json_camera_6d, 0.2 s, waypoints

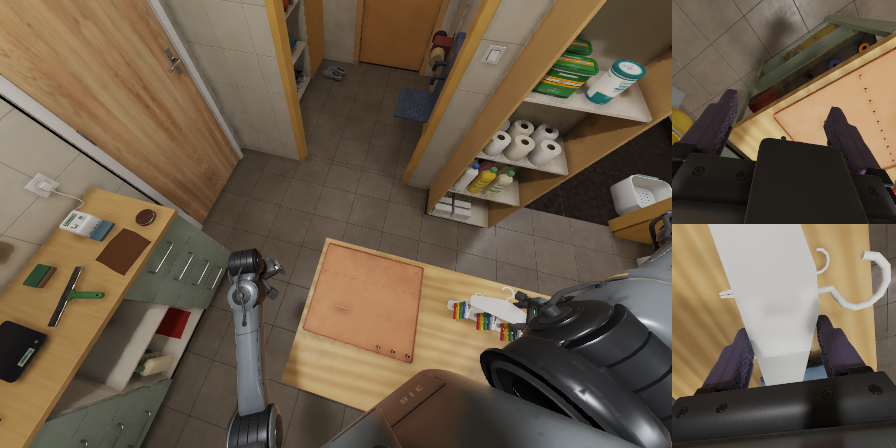R 638 323 787, 0 41 91, 42 -83 37, 65. L -232 186 766, 0 41 91, 86 -46 21, 94. Base. Camera 1042, 0 -41 -91
{"right": {"position": [0.638, 0.323, 0.787], "rotation": [-0.906, -0.387, 0.171, 0.423, -0.826, 0.373], "gripper": 0.065}, "left": {"position": [-0.232, 0.186, 0.766], "rotation": [-0.509, -0.785, 0.352, 0.861, -0.465, 0.209], "gripper": 0.094}, "base": [0.000, 0.000, 0.000]}

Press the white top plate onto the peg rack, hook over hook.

{"right": {"position": [0.638, 0.325, 0.792], "rotation": [-0.906, -0.388, 0.170, 0.423, -0.826, 0.373], "gripper": 0.054}, "left": {"position": [-0.232, 0.186, 0.766], "rotation": [-0.509, -0.786, 0.352, 0.861, -0.464, 0.208], "gripper": 0.094}, "base": [0.000, 0.000, 0.000]}
